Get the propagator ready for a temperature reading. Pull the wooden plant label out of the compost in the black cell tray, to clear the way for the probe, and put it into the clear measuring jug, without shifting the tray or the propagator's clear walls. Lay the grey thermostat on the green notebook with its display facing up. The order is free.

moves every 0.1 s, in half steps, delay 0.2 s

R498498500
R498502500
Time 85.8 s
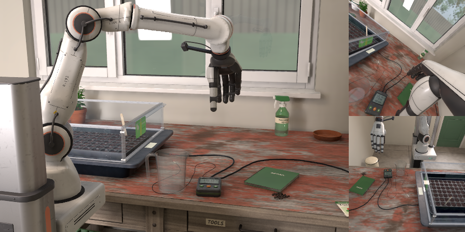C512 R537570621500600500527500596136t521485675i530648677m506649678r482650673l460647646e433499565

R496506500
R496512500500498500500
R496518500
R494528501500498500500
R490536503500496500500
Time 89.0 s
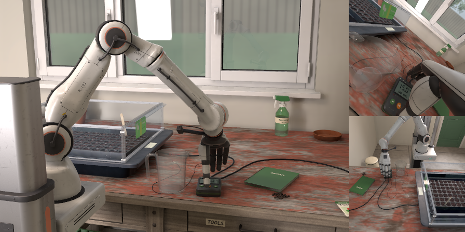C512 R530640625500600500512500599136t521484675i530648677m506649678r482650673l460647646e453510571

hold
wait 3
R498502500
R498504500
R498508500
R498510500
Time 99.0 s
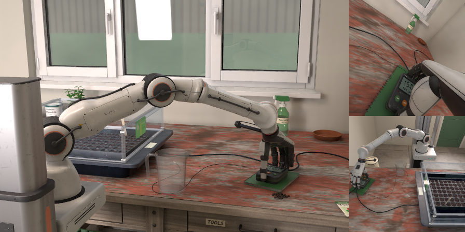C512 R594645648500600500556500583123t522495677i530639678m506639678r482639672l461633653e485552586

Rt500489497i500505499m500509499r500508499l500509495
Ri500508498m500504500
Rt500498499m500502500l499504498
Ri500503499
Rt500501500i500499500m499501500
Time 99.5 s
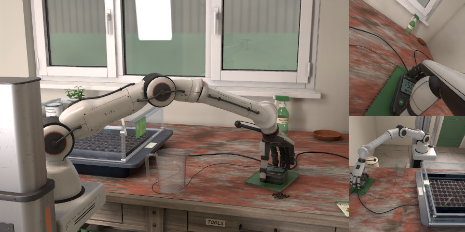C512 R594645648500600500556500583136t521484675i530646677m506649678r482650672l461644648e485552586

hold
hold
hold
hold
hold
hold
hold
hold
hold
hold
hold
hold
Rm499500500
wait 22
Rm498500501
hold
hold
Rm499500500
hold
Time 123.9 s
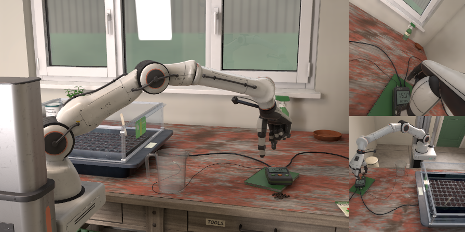C512 R590622649500600500557500582058t521514677i521624678m509562606r486557594l470555585e480541585

R479462512500498500500t500509500i500488500
R473460515500498500500t500508500i500488500
R470456517500498500500t500508500i500488500
R466456520500496500500t500509500i500488500
R464454522t500510500i500489500
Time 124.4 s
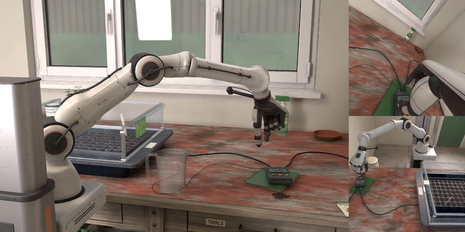C512 R585612653500600500555500583034t521528677i521605678m509562606r486557594l470555585e476535586

R460452524500496500500t500509500i500495500
R455452529t500503500i500496500
R451454531498496502500t500499500
R445454534500494502500t501504498i501492498m500500498r500500498l500501498
R442456536500494500500t501500500i500499500m500501500r499500500l500501500
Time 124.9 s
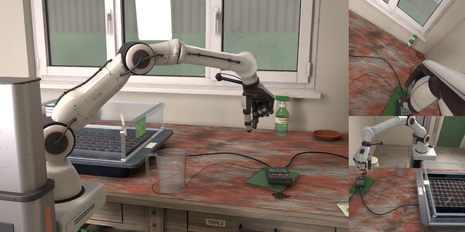C512 R575600660500600500553499585017t521539677i522594678m509562605r486557594l470555585e468526587

R440456541500494500500t501506499i501494499m500500499r500500499l501500499
R434458543500494502500t501510498i501490498m500500496r500501496l501501496
R430464546500494502500t499498500i499502500m500499500r500500499l501500500
R428466546500494502500t499496501m500500502r500500502l500500502
R425468546498492500500t499494502r500500503l500500503
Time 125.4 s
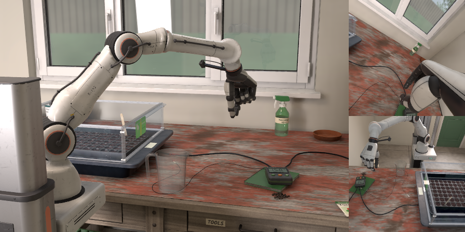C512 R558589672500600501548499588005t522547675i523584676m509562602r486557591l470556582e458518588

R421470551500492500500i500503501m499500501l500500501
R421474553500494502500
R419476553500492502500m499500500
R415478555500492500500
R415480555500492500500
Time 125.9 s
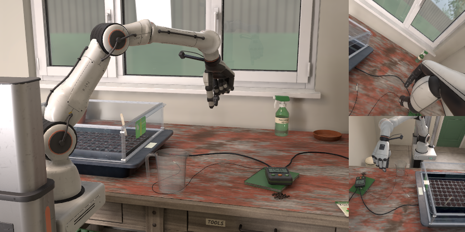C512 R538581686500600500542500591015t521541677i522592678m508562605r486557593l470556584e448512590

R415484555500492502500
R415486555500492502500
R413488556500492502500m499500500
R413492554502492500500i501500500
R413492554502492500500
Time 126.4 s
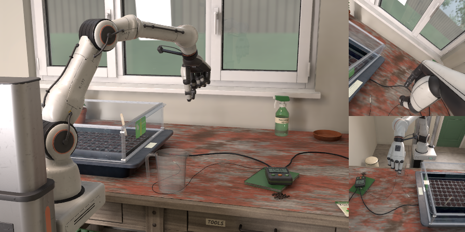C512 R515577702500600499535501594015t521541677i522592678m508562605r486557593l470556584e439508593

R415494553500492500500m499500500
R417496553500492502500m499500500
R417498555502492502500i501501500m499500500
R421498553502492502500m499500500
R421502553500492500500i501501500m499500500
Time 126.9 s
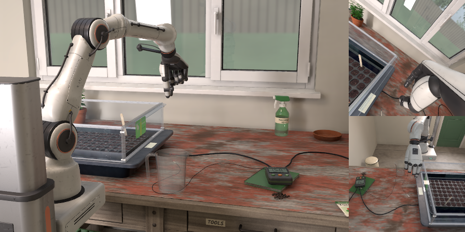C512 R492576718500600499528501596015t521541677i524591678m507562606r486557593l470556584e431508597

R423504553500494500500m499500500
R425504550502494502500i501501500
R427506548502492502500m499499500
R431506548502492500500
R434512545502494500500m499500500
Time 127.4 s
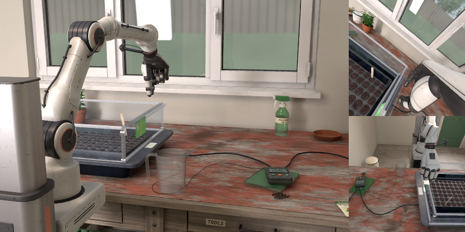C512 R470578733500600499522501598015t521541677i526592678m506562606r486557593l470556584e427510604

R436512543502494500500
R438514539m499500499
R444516536502496502500i501500500
R447520534502494502500m498500500
R453522531
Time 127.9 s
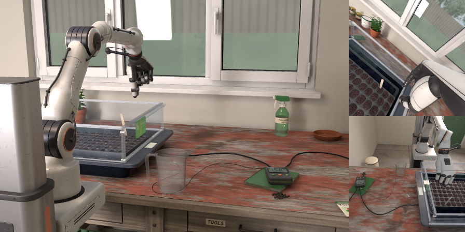C512 R454581744500600499517501599015t521541677i526592678m505562606r486557593l470556584e423514612

R457524529502496500500
R463524526
R468526524502498500500i500501500m499500500
R474528519i501500500m498500500
R477530513500498502500
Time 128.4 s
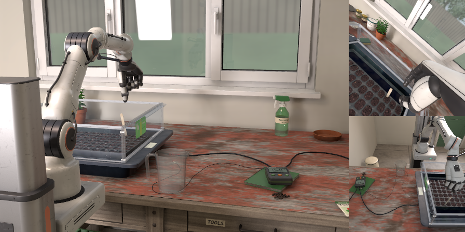C512 R440588754500600500513500599015t521541677i528592678m503562606r486557594l470556584e419519619

R483526510
R489524507i500501500m498500500
R492520505i500501500
R496518502i501501500
R498514502
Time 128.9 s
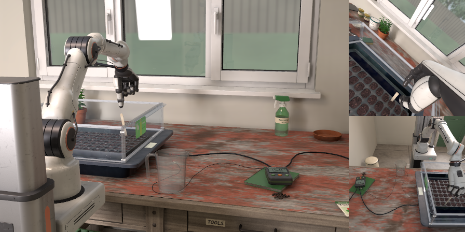C512 R435596758500600499512501599015t521541677i530591678m502562606r486557594l470556584e418523623

R498508500
R500502498
Ri499500500r499500500
hold
hold
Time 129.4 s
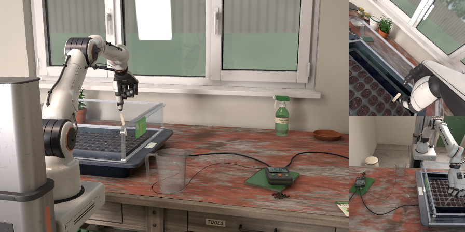C512 R435600759500600500512501599015t521541677i531592678m501562606r486558594l470556584e418524624

R500498498
hold
R502498498
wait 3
R502498496t500504500i498502500
R502500496502504500500t500505500i498496500
R502502498502508500500t500505500i499494500
R500504498500510500500t500503499i499501499m500500499
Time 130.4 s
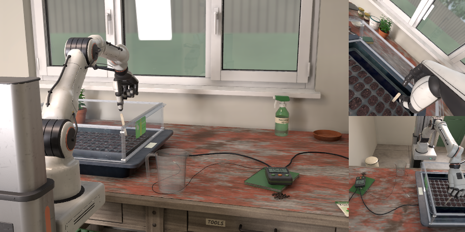C512 R435600759500600500512500599015t521541677i531592678m501562606r485557594l469556585e418524624

R500508496500514500500t501510497i500494497m500501497r499500497l501500497
R502512496500516500500t500501500i499500499m500501501r499500500l501500500
R502512496500518500500i499497501
R502514496500520498500r500500502
R502516496500520498500i499499500
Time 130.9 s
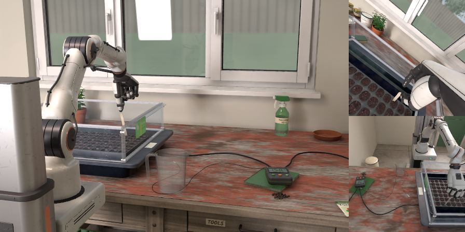C512 R435602758499600500523500597003t522551675i531588677m501562603r484557592l469556583e416523623

R502518498500518500500t501508498i500496498m500500499r500500498l501500499
R502518498500516500500t500499500i499502499m500500501r500500501l501500500
R502518498500514498500i499499500r500500501
R502518496500510498500t500499500i499505500r500500501
R500516496500506500500t500510497i500495498m500500497r500501497l501500498
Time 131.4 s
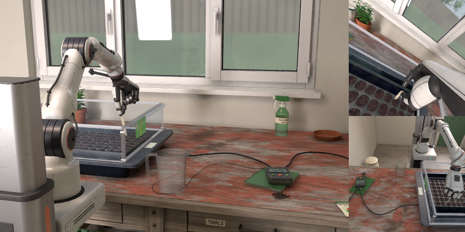C512 R435606758499600500539500592003t522551676i531589677m501561604r484557593l469556584e414524624

R500512498500504500500t502519494i502487495m500499495r500500496l501500496
R500508498t502519494i502484495r500500496l501501496
Rt501511496i501490497m500499495r500501496l501501496
Ri498496499m501499495r501501496l501501496
Ri496496499m502500495r501501496
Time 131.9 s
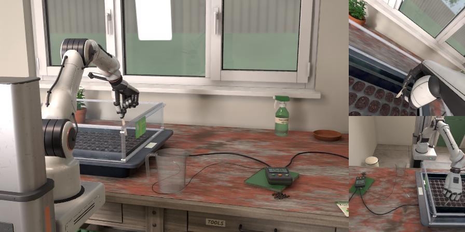C512 R435611758499600500546500589000t523563672i533580674m502561601r485557590l469556581e414525625

Ri496495498m503500495r500501496l501501497
Ri496494498m503500495r500501496l500501497
Rt502506498i497493498m503500496r500501496l500501497
R504498496m502501497r500501496l500501497
Rt503508498i498492498m502502498r500501497l500501497
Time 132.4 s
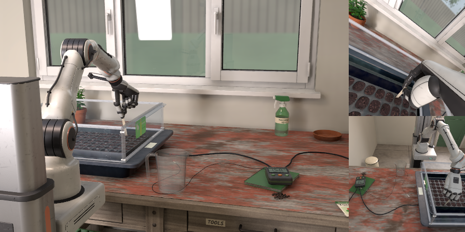C512 R435611758499600500545500589000t521564671i529581674m505560593r486558584l469558576e414525625

Rr500502498
Ri499492497m501502499
Rt504507498i500493497m501502499r499502499
Rt503504500i499496499
Rt503507498i500493498
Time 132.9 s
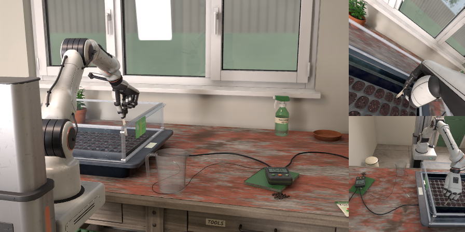C512 R436611758499600500545500589000t520563672i525580675m508563590r486560580l468559572e414525625

Rt503508497m501500500
Rt502510497i500490497
hold
hold
Rt502512496i502489496
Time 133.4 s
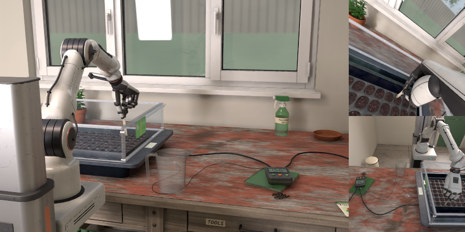C512 R436611758499600500545500589000t520563673i525580675m509564589r485561579l468559572e414525625

Ri502488496
hold
R500496498
R500494498
R500492498t501512496
